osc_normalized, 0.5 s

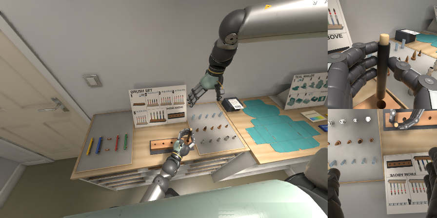R 494 -268 377, 0 0 -100, 0 100 0, 126, tips 0 -75 145, 23 74 147, 0 74 147, -23 74 147. L 441 -215 147, 75 -66 0, -66 -75 0, 12, tips 0 16 144, 23 -14 147, 0 -14 146, -23 -13 146. Base. Head -8 48. Camera 132 -14 750, 66 -9 -75, -14 -99 0

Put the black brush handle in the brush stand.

[0.000, 0.000, 0.000, 0.000, 0.000, 0.000, -1.00, 0.000, 0.000, 0.000, 0.000, 0.000, 0.000, 0.000, 0.000, 0.000, 0.000, 0.000, 0.000, -0.008, -0.033, -0.010, 0.000, 0.000, 0.000, 1.00, 0.000, 0.000, 0.000, 0.000, 0.000, 0.000, 0.000, 0.000, 0.000, 0.000, 0.000, 0.000, 0.000, 0.000, 0.000, 0.000, 0.000]
